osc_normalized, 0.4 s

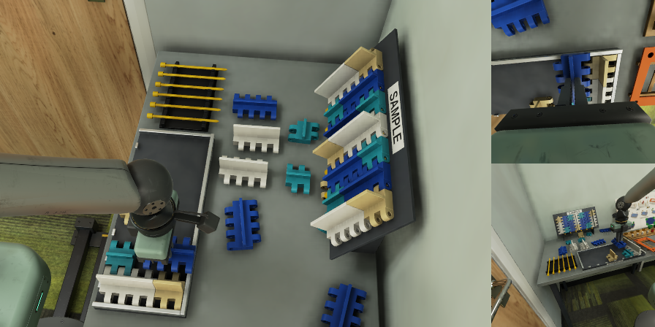R 398 194 891, -1 1 -100, 0 -100 -1, 5. Base. Camera 569 -123 1695, -5 53 -84, 99 10 0

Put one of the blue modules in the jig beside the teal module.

[-0.041, -0.043, -0.023, -0.008, -0.008, 0.001, 1.00, 0.000, 0.000, 0.000]
